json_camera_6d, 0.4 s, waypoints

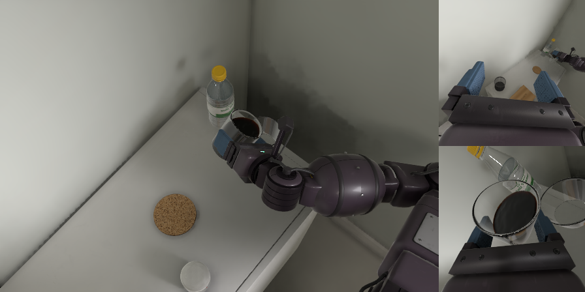R 38 -11 1022, -48 -54 70, 81 5 59, 75. L -435 340 521, -1 -76 65, 100 -3 -2, 94. Camera 1067, -3 -41 -91
{"right": {"position": [0.038, -0.011, 1.022], "rotation": [0.346, -0.843, -0.413, 0.809, 0.045, 0.586], "gripper": 0.075}, "left": {"position": [-0.435, 0.340, 0.521], "rotation": [-0.029, -0.653, -0.757, 1.000, -0.027, -0.015], "gripper": 0.094}}

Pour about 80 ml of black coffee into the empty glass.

{"right": {"position": [0.043, -0.014, 1.021], "rotation": [0.524, -0.831, -0.187, 0.627, 0.228, 0.745], "gripper": 0.066}, "left": {"position": [-0.435, 0.340, 0.521], "rotation": [-0.029, -0.653, -0.757, 1.000, -0.027, -0.015], "gripper": 0.094}}
